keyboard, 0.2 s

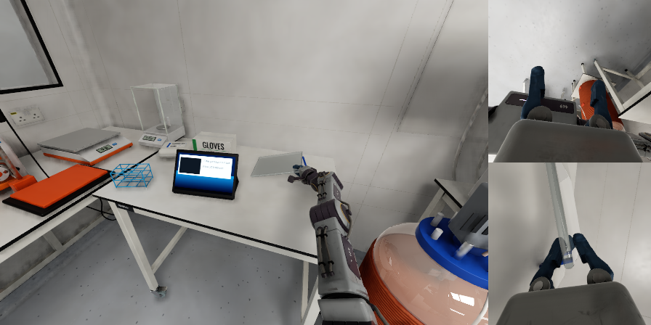R 252 479 762, -28 23 93, -30 -94 14, 11. L -131 358 -5, 0 100 0, 24 0 97, 72. Base. Head -76 30. Camera 552, 0 50 87, 100 0 0

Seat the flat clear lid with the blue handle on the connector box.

R> r16 s1 x11
